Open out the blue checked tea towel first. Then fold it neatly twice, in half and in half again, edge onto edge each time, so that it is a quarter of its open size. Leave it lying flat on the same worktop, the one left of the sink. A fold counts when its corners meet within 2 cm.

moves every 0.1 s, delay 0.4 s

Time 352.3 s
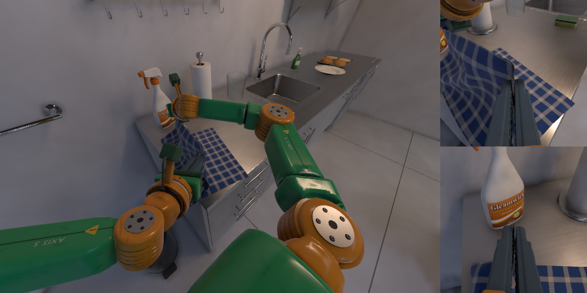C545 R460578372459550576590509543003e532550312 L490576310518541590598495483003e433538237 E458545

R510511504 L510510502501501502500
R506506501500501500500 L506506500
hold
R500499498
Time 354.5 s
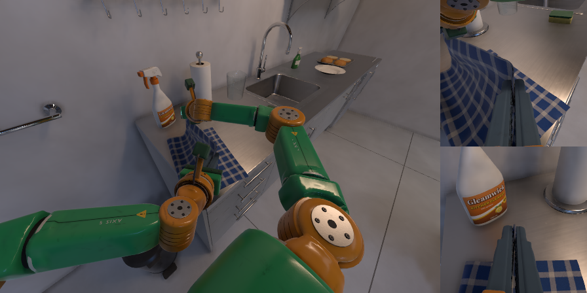C545 R468583377460550577591512540003e539552312 L499579315518541589598500480003e442541243 E458545

L500500498
R500499500 L500501500
R499499502 L500502502
R498499503 L500502503
R498499504 L500503504
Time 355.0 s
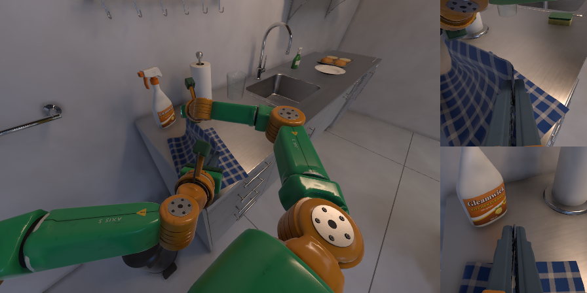C545 R468582377460550577591512540003e539552312 L499578315518541590598500480003e442540243 E458545

R499499503 L499503503
R499499502 L499502502
hold
hold
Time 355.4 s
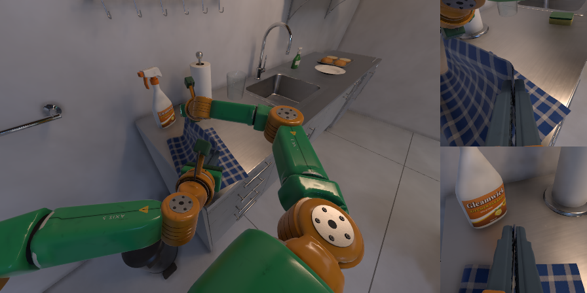C545 R468582378460551577591512540003e538552312 L499579317518541590598500480003e443541244 E458545

R500499498
hold
hold
hold
